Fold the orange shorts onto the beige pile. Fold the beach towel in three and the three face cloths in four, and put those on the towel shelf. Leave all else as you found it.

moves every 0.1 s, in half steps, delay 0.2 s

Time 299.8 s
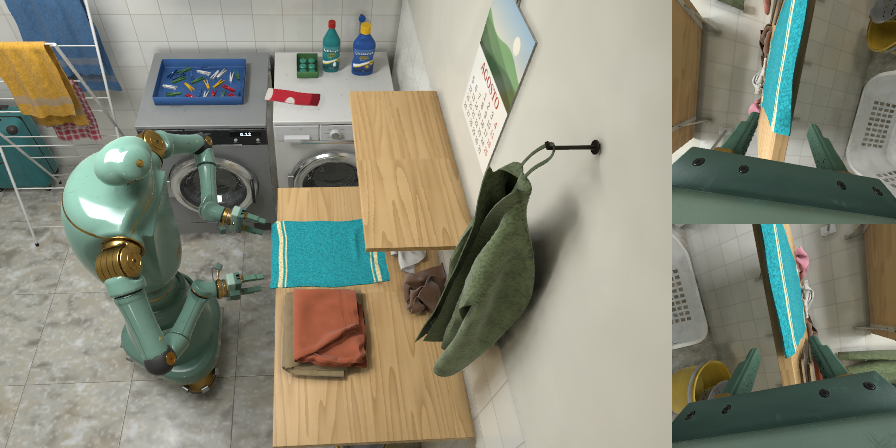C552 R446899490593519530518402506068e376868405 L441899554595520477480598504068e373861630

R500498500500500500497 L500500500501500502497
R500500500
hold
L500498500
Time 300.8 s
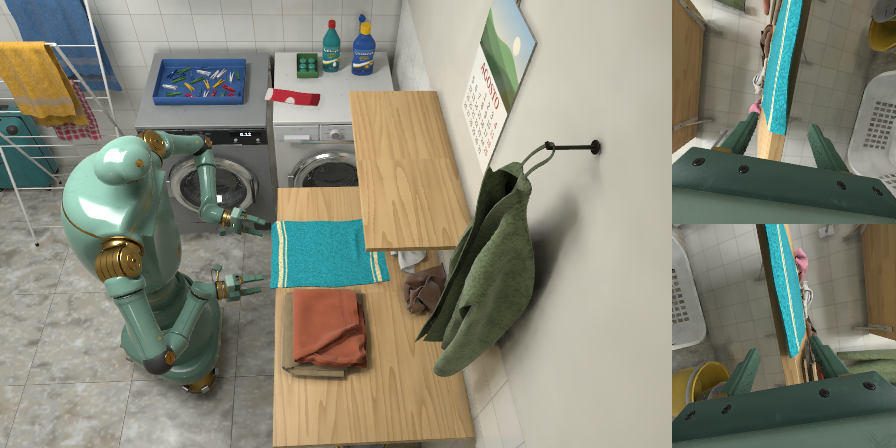C552 R447899490594518530517402506070e375869406 L442900554595519477481598504070e373862629

R540500503 L538500504
R538498502500500500486 L536498504500500500486
R524498501 L523498503
R506496500500500500481 L507496501500500500484
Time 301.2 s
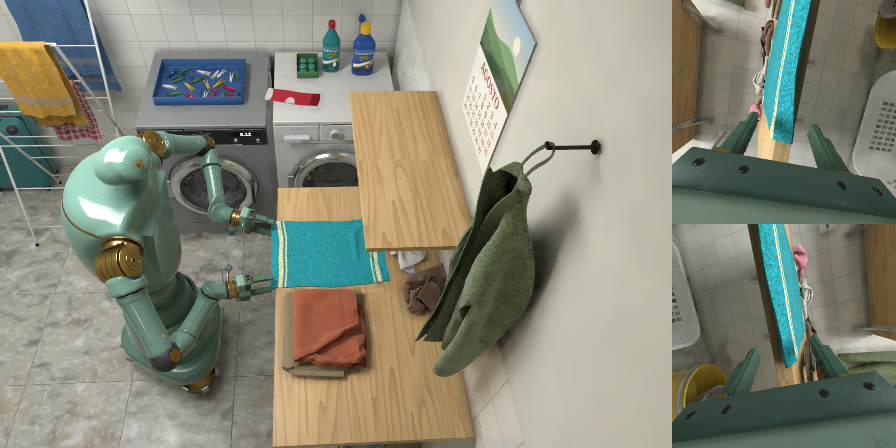C552 R456900491594517530516402506070e380869408 L451900555595519477481598504070e377861628

L498496501
R495490498499500498485 L496490500501500497486
R495488498
R496476500500500496482 L496476502500500496482
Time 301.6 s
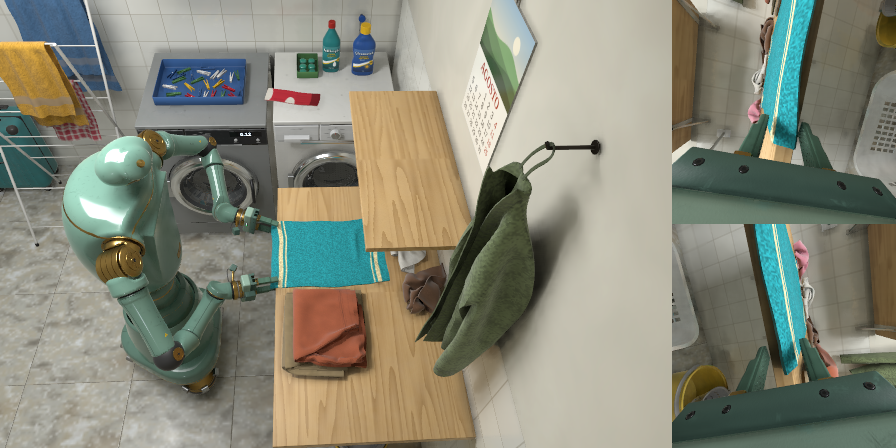C552 R459900491594518530517402506043e381869409 L454900555595520477480598504042e378860628

R496474500 L496476500
R493472499500500494469 L494474500501500493470
L494472500e505492502
R493470499
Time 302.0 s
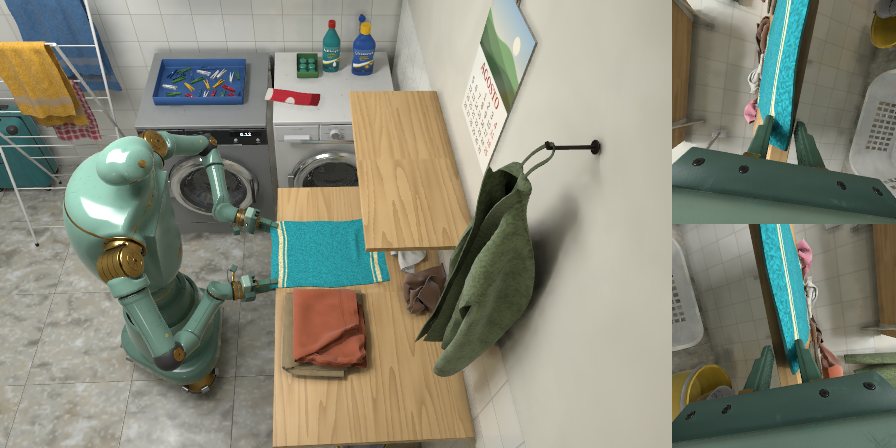C552 R459902491593521531520402506031e381869409 L454902556595522476478597503030e378860628

hold
hold
hold
hold
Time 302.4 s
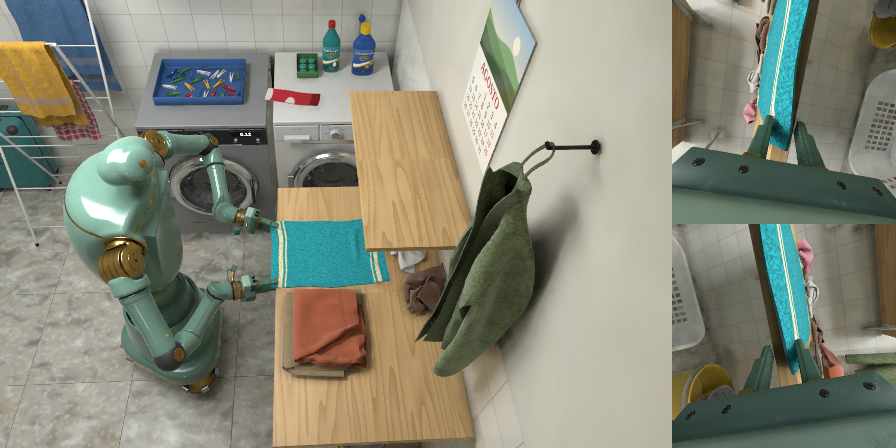C552 R459902491593521531521402506031e381868409 L454902556594523476477597503030e378860628

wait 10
R493472499498502490514 L491472499503500490514
R493472499498502490531 L491474499503500490532
R490490497
R488506498 L487508501501500497500
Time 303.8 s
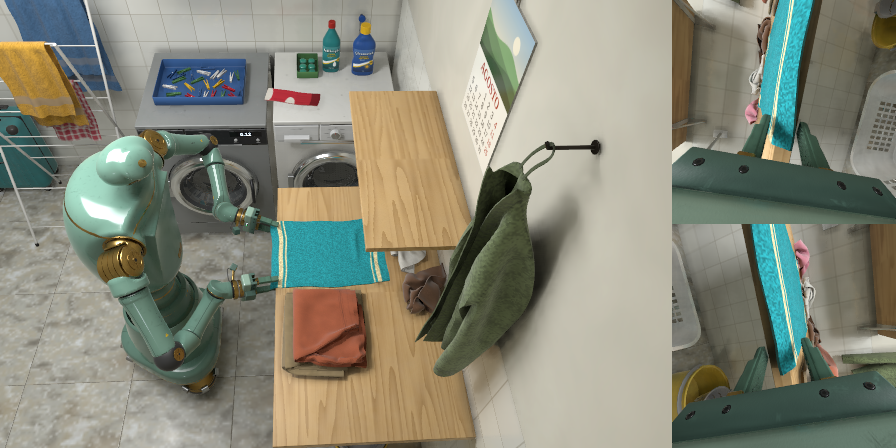C552 R459898491594518530517402506061e381868409 L454899555595520476480598504056e378859628

R485506500 L486510503
R482506499e498498494 L483506501
R487504499e500498496 L487502501
L494502500
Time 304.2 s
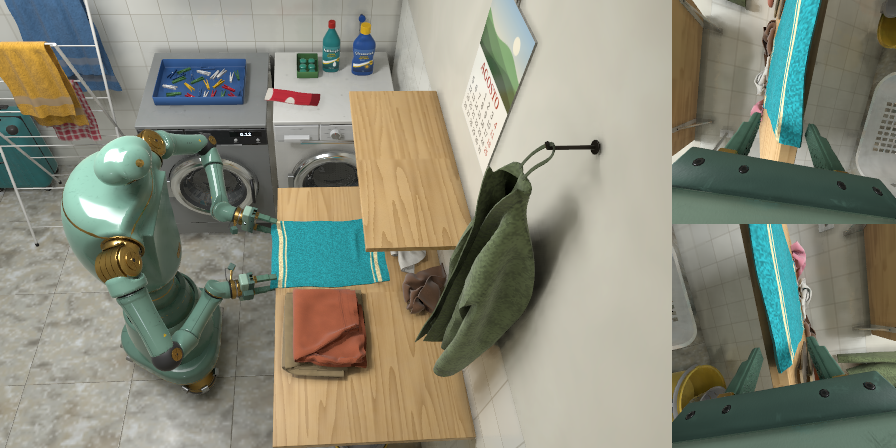C552 R457898491594517530516402506062e380868409 L452898555595519476482598504062e378859628

L498500501
hold
hold
hold
R500498500500500500488 L500498500500500500487
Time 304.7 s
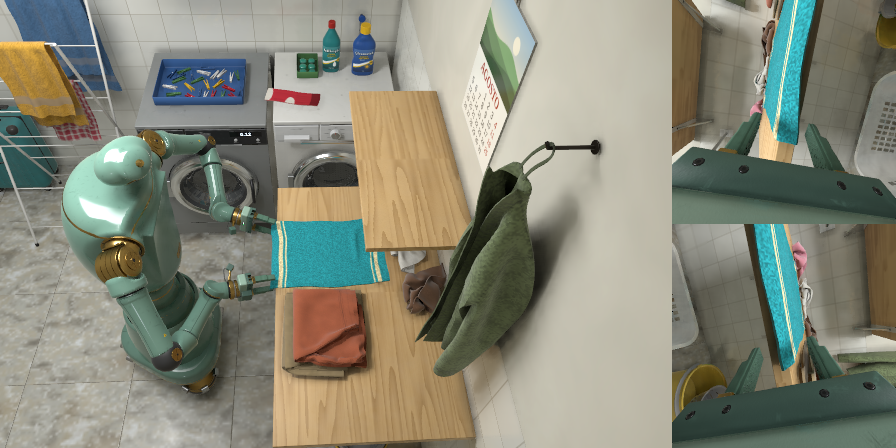C552 R456899491594517530516402506062e381868408 L451899555595519476481598504062e377860628

R500496500
hold
hold
R499498498500500500487 L498496501500500500488
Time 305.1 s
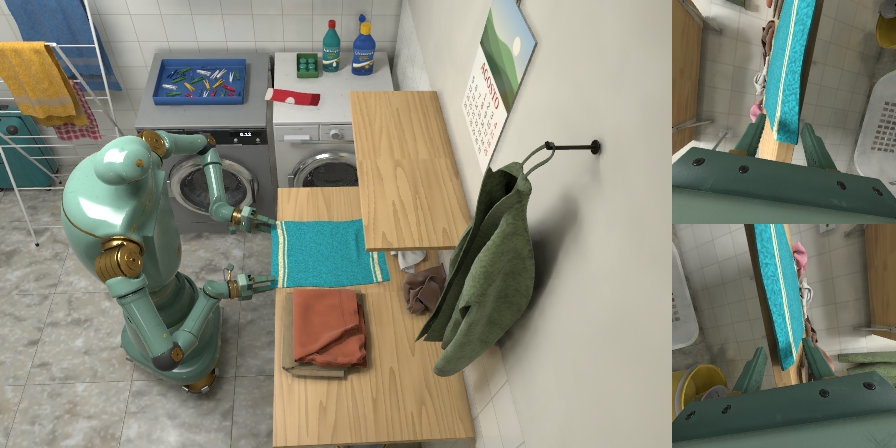C552 R456899491594518530516402506050e381868408 L451899555595519476481598504049e377860628

R498496501
hold
hold
L500498500
